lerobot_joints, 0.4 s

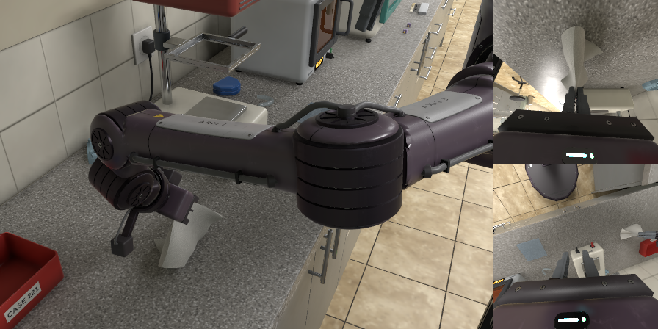R joints 149 44 -98 132 -72 42 -162, 333 -82 343, 18 18 -97, 15 97 21, 26. L joints 101 66 -114 80 -61 46 17, 515 319 112, 3 -67 -74, 100 -4 7, 4. Torso joints 795. Camera 144 852 647, 35 -74 -57, -90 -43 2
{"right_j1.pos": 149.0, "right_j2.pos": 44.3, "right_j3.pos": -97.9, "right_j4.pos": 132.4, "right_j5.pos": -72.0, "right_j6.pos": 42.4, "right_j7.pos": -162.3, "right_grip.pos": 23, "left_j1.pos": 100.6, "left_j2.pos": 66.0, "left_j3.pos": -113.7, "left_j4.pos": 79.8, "left_j5.pos": -61.2, "left_j6.pos": 46.4, "left_j7.pos": 17.1, "left_grip.pos": 3, "t1.pos": 795.4}

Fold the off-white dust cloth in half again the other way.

{"right_j1.pos": 149.0, "right_j2.pos": 44.3, "right_j3.pos": -97.9, "right_j4.pos": 132.4, "right_j5.pos": -72.0, "right_j6.pos": 42.4, "right_j7.pos": -162.3, "right_grip.pos": 23, "left_j1.pos": 94.2, "left_j2.pos": 80.4, "left_j3.pos": -112.1, "left_j4.pos": 95.2, "left_j5.pos": -47.3, "left_j6.pos": 36.6, "left_j7.pos": 14.6, "left_grip.pos": 2, "t1.pos": 795.4}
